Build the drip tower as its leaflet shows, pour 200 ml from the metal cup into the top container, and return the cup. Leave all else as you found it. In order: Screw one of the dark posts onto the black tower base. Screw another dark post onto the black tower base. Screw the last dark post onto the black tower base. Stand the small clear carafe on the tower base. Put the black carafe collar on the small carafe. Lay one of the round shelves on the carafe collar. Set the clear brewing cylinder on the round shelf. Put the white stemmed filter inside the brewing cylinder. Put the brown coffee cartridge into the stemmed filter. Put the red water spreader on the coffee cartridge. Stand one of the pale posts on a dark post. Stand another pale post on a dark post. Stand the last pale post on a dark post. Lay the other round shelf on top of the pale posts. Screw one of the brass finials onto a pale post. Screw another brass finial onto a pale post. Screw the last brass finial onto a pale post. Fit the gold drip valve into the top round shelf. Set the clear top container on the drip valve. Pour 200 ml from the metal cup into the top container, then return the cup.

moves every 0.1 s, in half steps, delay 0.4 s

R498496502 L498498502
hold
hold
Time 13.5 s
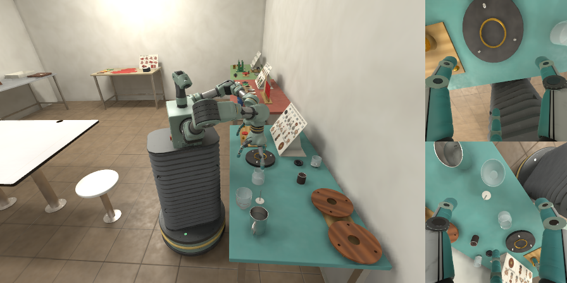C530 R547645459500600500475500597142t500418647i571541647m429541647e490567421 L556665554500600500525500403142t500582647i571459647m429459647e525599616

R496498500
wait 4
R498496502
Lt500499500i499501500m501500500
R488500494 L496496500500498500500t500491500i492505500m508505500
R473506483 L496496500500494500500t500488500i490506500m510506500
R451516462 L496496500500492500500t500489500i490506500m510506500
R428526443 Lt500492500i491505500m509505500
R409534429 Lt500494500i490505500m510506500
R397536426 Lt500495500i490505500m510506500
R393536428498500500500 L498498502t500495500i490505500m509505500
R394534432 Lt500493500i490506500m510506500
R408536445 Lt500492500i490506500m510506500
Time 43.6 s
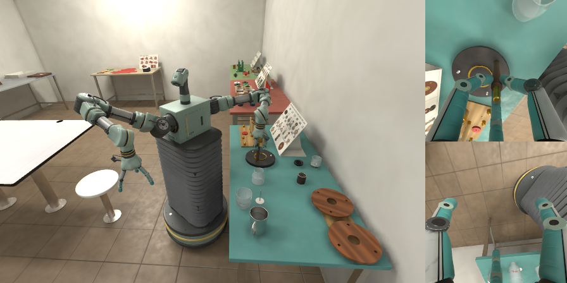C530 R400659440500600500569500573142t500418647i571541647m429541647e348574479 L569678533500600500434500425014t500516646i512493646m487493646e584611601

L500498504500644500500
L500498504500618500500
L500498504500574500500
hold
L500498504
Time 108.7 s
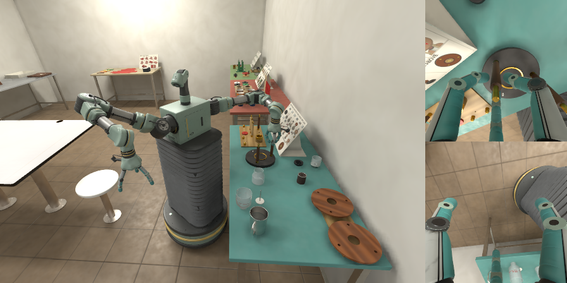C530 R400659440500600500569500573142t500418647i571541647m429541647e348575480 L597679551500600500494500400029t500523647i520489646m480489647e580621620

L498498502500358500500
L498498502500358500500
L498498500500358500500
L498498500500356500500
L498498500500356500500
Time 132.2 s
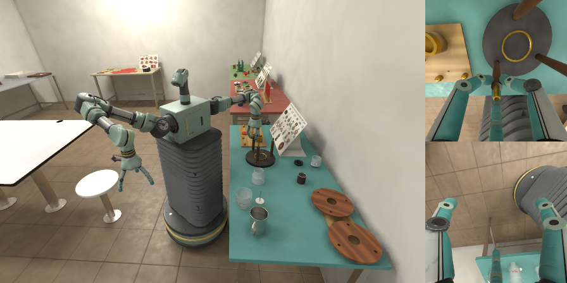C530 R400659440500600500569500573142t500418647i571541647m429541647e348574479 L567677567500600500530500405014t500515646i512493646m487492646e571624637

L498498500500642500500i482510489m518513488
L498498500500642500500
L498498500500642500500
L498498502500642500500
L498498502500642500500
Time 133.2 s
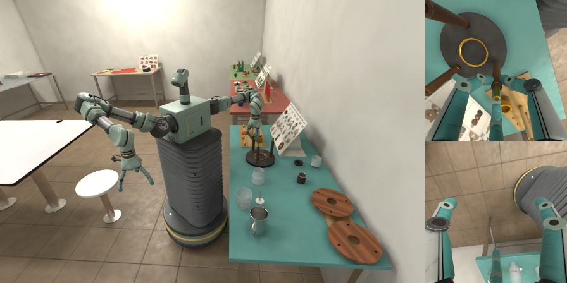C530 R400659440500600500569500573142t500418647i571541647m429541647e348574479 L567677567500600500400500509014t500516646i512493646m486493646e571622637

hold
hold
Lt500489495i487508492m514509491
Lt500496499i495503498m505503498
Lt500501500i501500500m499500500
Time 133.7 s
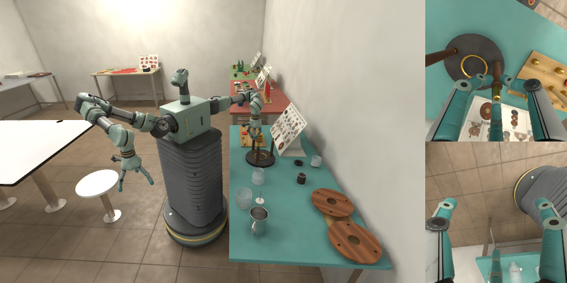C530 R400659440500600500569500573142t500418647i571541647m429541647e348574479 L567677567500600500425500566014t500516646i512493646m487493646e571622637

L500498502500492498500t500502500i502499500m498499500
L498500504500454500500t500503500i502498500m497499500
L498500504500412500500t500504500i503498500m496498500
L498500504500378500500t500505500i505496500m496498500
L498498502500366500500t500503500i506496500m497498500
L498498502500362500500i504498500e500498500
L498496500500362500500i502499500
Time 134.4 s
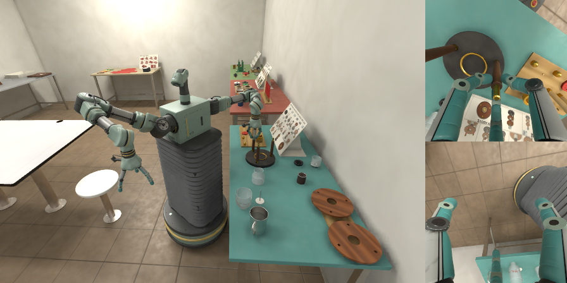C530 R400659440500600500569500573142t500418647i571541647m429541647e348574479 L567677567500600500417500556020t500519646i515492646m484491646e571622637

L500496500500362500500
L498498500500362500500
L498498502500362498500
L498498502500362498500
L500498502500362498500
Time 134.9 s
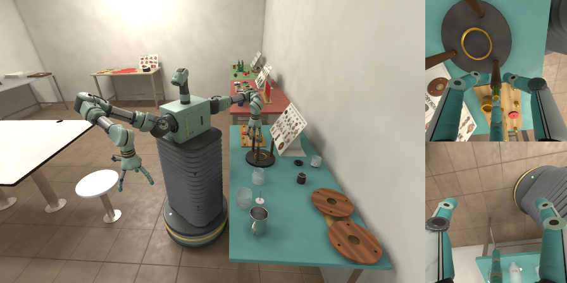C530 R400659440500600500569500573142t500418647i571541647m429541647e348574479 L567677567500600500407500464029t500523647i520488646m481489646e571622637

L500498502498362500500
L498498502498360500500
L498498502500360500500
L498498500500362500500
L500498500500362500500e504500498
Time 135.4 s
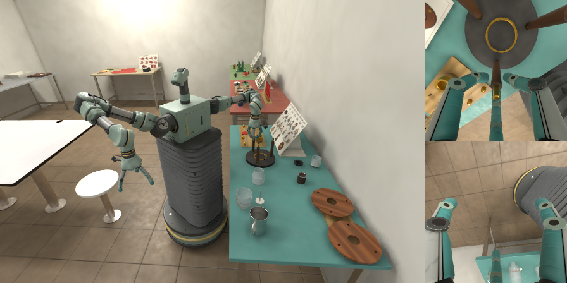C530 R400659440500600500569500573142t500418647i571541647m429541647e348573479 L567677567500600500480500402029t500523647i520488646m481489646e571623637

L500498500500362500500
L498498502500362500500
L498498502500362500500
L498498502500362500500
L498498500500362500500
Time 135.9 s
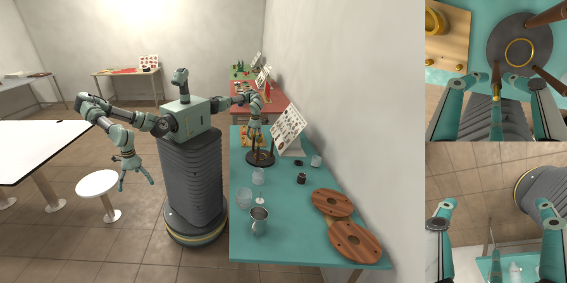C530 R400659440500600500569500573142t500418647i571541647m429541647e348574479 L567677567500600500572500430029t500523647i520488646m481489646e571624637

L498498500500362500500
L500498500500362500500
Re500500500 L500498502500360500500e500498500
L500498502500360500500
L498496502500360500500
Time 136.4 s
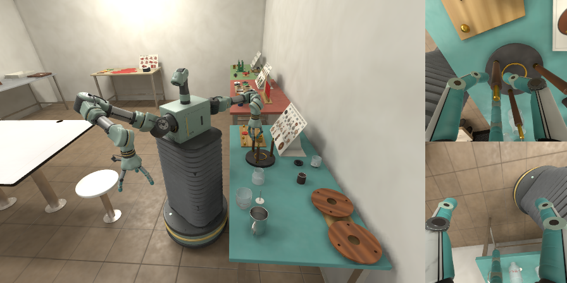C530 R400659440500600500569500573142t500418647i571541647m429541647e348574479 L567677567500600500597500522029t500523647i520488646m481489646e571625637

L498498502500362500500
L498498502500370500500t500496500i497502500m503501500
L498498502500406500500t500495500i496502500
L498498500500448500500t500495500m503502500
Lt500495500i496502500m503502500
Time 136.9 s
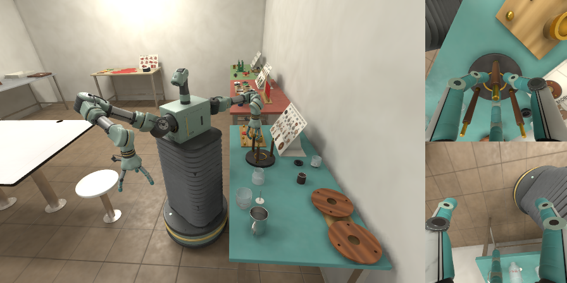C530 R400659440500600500569500573142t500418647i571541647m429541647e348574479 L567677567500600500543500590029t500523647i520488646m481489646e571625637

Lt500495500i496502500m503502500
L500498502t500495500i496502500m503502500
Lt500501500i496502500m504502500
Lt500498499i499501500m501500500
Lt500492496i491505495m508505496
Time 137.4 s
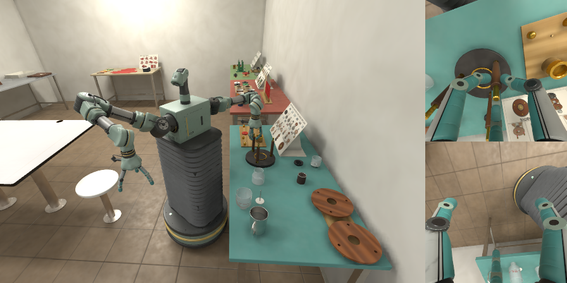C530 R400659440500600500569500573142t500418647i571541647m429541647e348574479 L567677567500600500482500598021t500517647i517490646m484491646e571626636

Lt500485493i484509490m515509491
Lt500482491i480512487m519511488
L500498502m519511488
L500498502i481511488
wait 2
L500498502500544498500
L500498502500588498500
L500498500500624500500
L498498500500636500500
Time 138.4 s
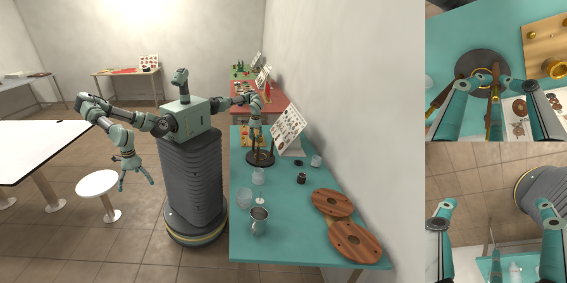C530 R400659440500600500569500573142t500418647i571541647m429541647e348574479 L567678567500600500482500598014t500514646i513492646m487492646e571626637

L498498500500638500500
L498498500500640500500
L498498500500638500500
L498498500500638500500
L498498500500638500500
